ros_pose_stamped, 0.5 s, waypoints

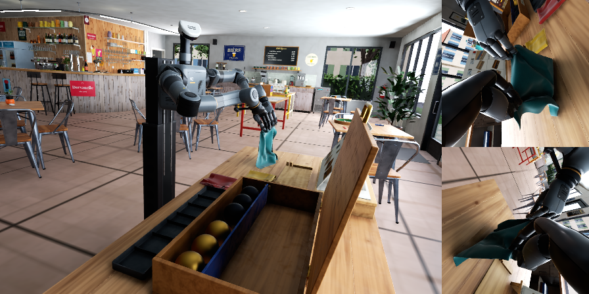R 532 9 210, 44 0 -90, -4 100 -1, 0, tips 13 47 119, 24 54 124, 6 58 125, -13 51 121. L 534 173 213, 39 21 -90, -43 90 2, 0, tips 16 -51 118, 24 -54 124, 6 -54 123, -13 -51 121. Base. Camera 848 -1445 495, -34 90 -26, 93 37 6
right_pose: {position: {x: 0.5323, y: 0.0088, z: 0.2103}, orientation: {x: -0.020, y: 0.974, z: -0.002, w: 0.227}}
right_gripper: {position: 0.0000}
right_thumb: {thumb_x: 0.0132, thumb_y: 0.0469, thumb_z: 0.1194}
right_index: {index_x: 0.0241, index_y: 0.0539, index_z: 0.1236}
right_middle: {middle_x: 0.0056, middle_y: 0.0585, middle_z: 0.1249}
right_ring: {ring_x: -0.0130, ring_y: 0.0512, ring_z: 0.1206}
left_pose: {position: {x: 0.5339, y: 0.1728, z: 0.2129}, orientation: {x: -0.215, y: 0.950, z: 0.061, w: 0.218}}
left_gripper: {position: 0.0000}
left_thumb: {thumb_x: 0.0157, thumb_y: -0.0510, thumb_z: 0.1182}
left_index: {index_x: 0.0241, index_y: -0.0539, index_z: 0.1235}
left_middle: {middle_x: 0.0056, middle_y: -0.0536, middle_z: 0.1230}
left_ring: {ring_x: -0.0129, ring_y: -0.0510, ring_z: 0.1211}
base: {forward: 0.0000, left: 0.0000, turn_left: 0.000}

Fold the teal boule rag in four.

right_pose: {position: {x: 0.4863, y: 0.0097, z: 0.1797}, orientation: {x: -0.005, y: 0.977, z: -0.006, w: 0.214}}
right_thumb: {thumb_x: 0.0213, thumb_y: 0.0702, thumb_z: 0.1061}
right_index: {index_x: 0.0231, index_y: 0.0360, index_z: 0.1147}
right_middle: {middle_x: 0.0056, middle_y: 0.0469, middle_z: 0.1193}
left_pose: {position: {x: 0.4890, y: 0.1734, z: 0.1827}, orientation: {x: -0.182, y: 0.960, z: 0.050, w: 0.206}}
left_thumb: {thumb_x: 0.0207, thumb_y: -0.0701, thumb_z: 0.1069}
left_index: {index_x: 0.0232, index_y: -0.0366, index_z: 0.1149}
left_middle: {middle_x: 0.0056, middle_y: -0.0464, middle_z: 0.1191}
left_ring: {ring_x: -0.0131, ring_y: -0.0516, ring_z: 0.1211}
base: {forward: 0.0001, left: 0.0000, turn_left: 0.000}
